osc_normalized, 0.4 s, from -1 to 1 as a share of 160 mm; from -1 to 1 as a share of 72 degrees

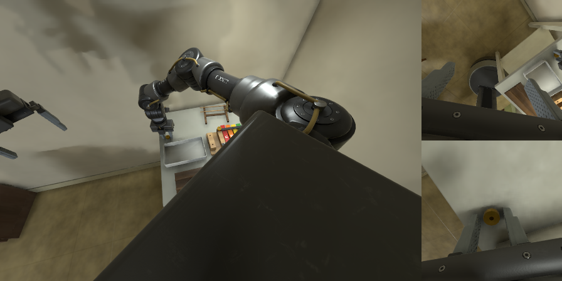R 591 -234 19, 0 0 -100, -73 -69 0, 37. L 590 102 373, 0 0 -100, 0 -100 0, 110. Base. Head -49 57. Camera 96 -53 693, 36 -41 -84, -75 -66 0

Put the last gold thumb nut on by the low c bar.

[0.001, -0.004, -0.015, 0.000, 0.000, 0.000, 0.42, 0.000, 0.000, 0.000, 0.000, 0.000, 0.000, -1.00, 0.000, 0.000, 0.000, 0.000, 0.000]
